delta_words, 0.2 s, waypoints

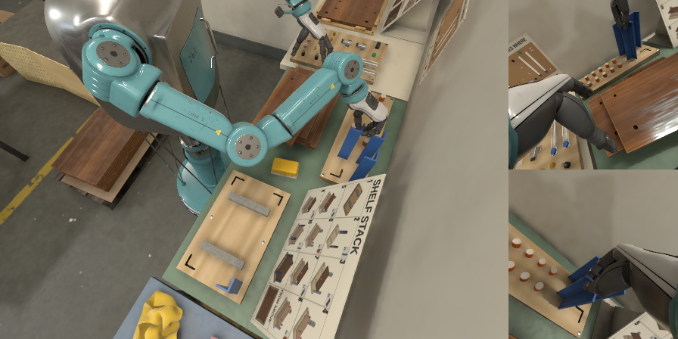R 272 628 438, -1 100 0, 90 1 -45, 1, tips 15 39 124, 21 54 125, 4 54 125. L 154 647 764, -10 97 -22, -90 1 44, 96, tips 15 12 123, 21 -106 124, 4 -106 125. Base. Camera 808, -6 89 45, 100 6 0

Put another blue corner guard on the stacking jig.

R up 1 away 1 close 1t500510497i499493497m500495498 Lt500501500i500501500m500500500
